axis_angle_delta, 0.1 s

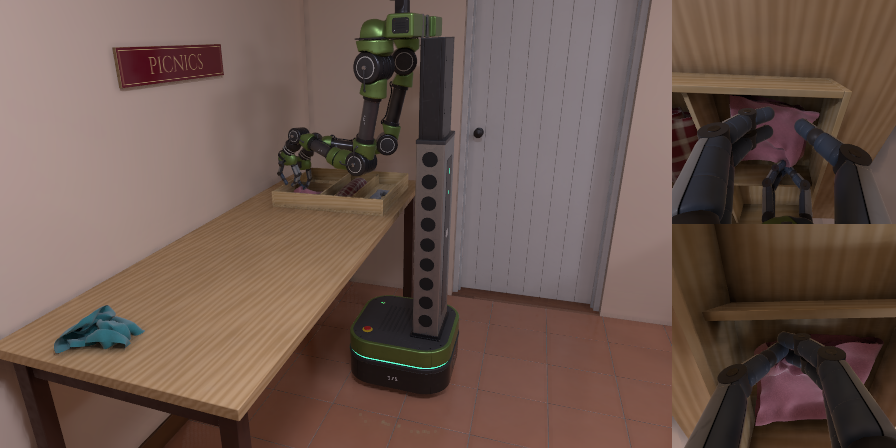R 550 -89 51, 0 0 -100, -100 -8 0, 0, tips 0 -4 146, 12 2 147, -12 8 147. L 537 80 117, 0 -9 -100, 100 -5 1, 22, tips 0 20 145, 12 -19 146, -12 -19 147. Base. Camera -500 2111 726, 35 -87 -34, -93 -36 -3

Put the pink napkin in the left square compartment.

right position: 0.0 0.0 -0.3; rotation: -0.68 -0.24 -0.70 0.1; gripper: 0.1; thumb: 0.0 1.3 -0.6; index: 0.0 -1.0 -0.5; middle: 0.0 -0.9 -0.4
left position: 0.0 0.0 0.0; gripper: 2.2; thumb: 0.0 0.0 0.0; index: 0.0 0.0 0.0; middle: 0.0 0.0 0.0
base: 0.0 0.0 0.0
